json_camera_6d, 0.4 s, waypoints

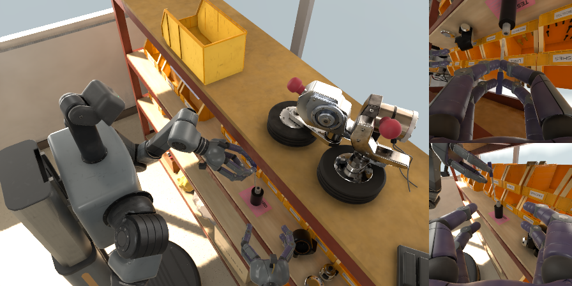R 164 287 1045, 5 -63 78, 100 3 -4, 90, tips 22 -54 176, 22 54 176, -22 54 176, -22 -55 176. L 118 91 1148, 84 42 33, 6 -70 71, 0, tips 22 5 174, 22 -7 174, -22 -14 174, -22 12 175. Camera 1143, 0 -66 -76
{"right": {"position": [0.164, 0.287, 1.045], "rotation": [0.002, -0.777, -0.630, 0.999, 0.035, -0.040], "gripper": 0.090, "thumb": [0.022, -0.054, 0.176], "index": [0.022, 0.054, 0.176], "middle": [-0.022, 0.054, 0.176], "ring": [-0.022, -0.055, 0.176]}, "left": {"position": [0.118, 0.091, 1.148], "rotation": [-0.531, 0.581, 0.617, 0.064, -0.698, 0.713], "gripper": 0.000, "thumb": [0.022, 0.005, 0.174], "index": [0.022, -0.007, 0.174], "middle": [-0.022, -0.014, 0.174], "ring": [-0.022, 0.012, 0.175]}}

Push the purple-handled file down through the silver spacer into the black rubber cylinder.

{"right": {"position": [0.164, 0.287, 1.046], "rotation": [0.003, -0.777, -0.629, 0.999, 0.035, -0.039], "gripper": 0.090, "thumb": [0.022, -0.055, 0.176], "index": [0.022, 0.055, 0.176], "middle": [-0.022, 0.054, 0.176], "ring": [-0.022, -0.055, 0.176]}, "left": {"position": [0.139, 0.097, 1.154], "rotation": [-0.588, 0.592, 0.551, -0.019, -0.691, 0.722], "gripper": 0.000, "thumb": [0.022, -0.021, 0.157], "index": [0.022, 0.031, 0.149], "middle": [-0.022, 0.025, 0.151], "ring": [-0.022, -0.028, 0.149]}}
